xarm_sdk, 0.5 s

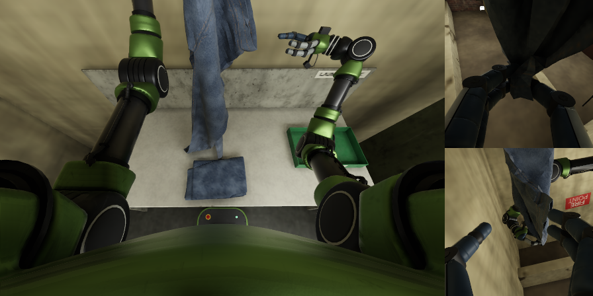R 662 -223 690, -9 99 9, -99 -10 13, 74, tips 0 -46 146, 12 45 147, -12 45 146. L 585 50 1010, -80 -43 42, 47 -88 0, 0, tips 0 5 145, 12 -7 147, -12 -7 148. Base. Head 0 63. Camera 101 -1 984, 45 0 -89, 0 -100 0
right.set_servo_cartesian([662.3, -223.4, 690.1, 56.6, 80.7, 151.9])
right.set_gripper_position(500)
right.move_thumb(0.0, -45.9, 145.9)
right.move_index(11.5, 45.3, 146.6)
right.move_middle(-11.5, 45.3, 146.4)
left.set_servo_cartesian([584.8, 50.0, 1009.6, 0.3, 64.9, -151.5])
left.set_gripper_position(0)
left.move_thumb(0.0, 4.8, 145.2)
left.move_index(11.5, -6.8, 147.4)
left.move_middle(-11.5, -7.4, 147.9)
base.move(0.0, 0.0, 0.0)
head.move(0.1, 63.0)

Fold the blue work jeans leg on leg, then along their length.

right.set_servo_cartesian([661.9, -223.5, 690.2, 56.6, 80.7, 151.8])
right.set_gripper_position(506)
right.move_thumb(0.0, -46.2, 145.9)
right.move_index(11.5, 46.0, 146.6)
right.move_middle(-11.5, 46.1, 146.4)
left.set_servo_cartesian([584.1, 49.8, 1011.0, 0.3, 64.7, -151.5])
left.move_thumb(0.0, -21.2, 129.3)
left.move_index(11.5, 16.3, 135.5)
left.move_middle(-11.5, 15.7, 135.6)
base.move(-0.1, 0.0, 0.0)
